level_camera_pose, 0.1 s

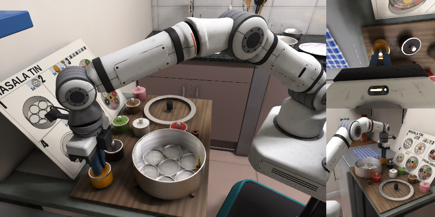R -173 419 368, 0 100 0, 21 0 98, 12. Camera 490, -2 56 83, 100 3 0
R457605342500600500521500598012

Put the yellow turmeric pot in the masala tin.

R457598342500600500521500598008
